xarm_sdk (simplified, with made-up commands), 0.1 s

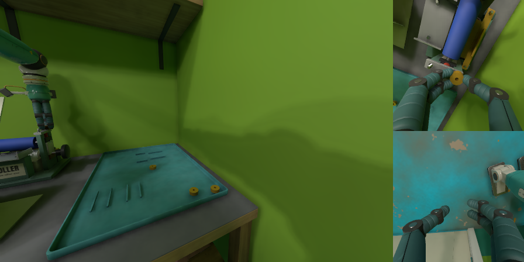R -82 -337 347, 0 0 -100, 34 94 0, 33, tips 0 -26 146, 12 24 147, -12 24 147. L 103 828 973, 0 0 -100, -8 100 0, 14, tips 0 15 144, 12 -17 146, -12 -15 145. Base. Head 46 11. Camera 171 67 1047, 68 70 -19, 72 -70 0
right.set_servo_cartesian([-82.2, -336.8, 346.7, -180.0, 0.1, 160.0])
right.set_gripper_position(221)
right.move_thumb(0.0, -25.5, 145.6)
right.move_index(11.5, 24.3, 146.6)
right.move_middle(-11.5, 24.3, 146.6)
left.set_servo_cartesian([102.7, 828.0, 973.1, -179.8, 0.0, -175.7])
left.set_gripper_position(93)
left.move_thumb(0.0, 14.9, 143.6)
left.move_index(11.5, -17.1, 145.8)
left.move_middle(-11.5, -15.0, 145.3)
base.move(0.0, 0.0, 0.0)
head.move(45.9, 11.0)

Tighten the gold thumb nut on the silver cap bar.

right.set_servo_cartesian([-82.9, -336.4, 346.7, -180.0, 0.1, 160.0])
right.set_gripper_position(224)
right.move_thumb(0.0, -25.8, 145.7)
right.move_index(11.5, 24.5, 147.1)
right.move_middle(-11.5, 24.5, 147.1)
left.set_servo_cartesian([102.7, 828.0, 973.1, -180.2, 0.2, -204.2])
left.set_gripper_position(0)
left.move_thumb(0.0, -9.1, 130.3)
left.move_index(11.5, 4.6, 136.2)
left.move_middle(-11.5, 2.2, 138.1)
base.move(-0.1, 0.0, 0.0)
head.move(45.9, 10.9)
